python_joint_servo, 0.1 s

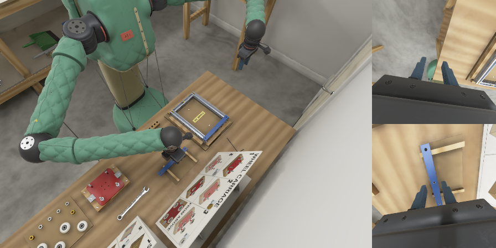R joints 77 57 -75 107 84 -96 -40, 752 -324 53, 0 0 -100, 100 -1 0, 36. L joints 89 57 -79 116 -86 99 59, 692 271 151, -1 0 -100, -1 -100 0, 40. Torso joints 595. Base. Camera 1018 -549 974, -32 37 -87, 74 67 2
right.servo_j([1.349, 0.993, -1.317, 1.873, 1.471, -1.668, -0.706])
right.gripper.move(0.036)
left.servo_j([1.554, 0.990, -1.386, 2.018, -1.508, 1.726, 1.025])
left.gripper.move(0.040)
torso.move(0.595)
base.move(0.000, 0.000, 0.000)

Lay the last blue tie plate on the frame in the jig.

right.servo_j([1.345, 0.994, -1.317, 1.874, 1.468, -1.664, -0.705])
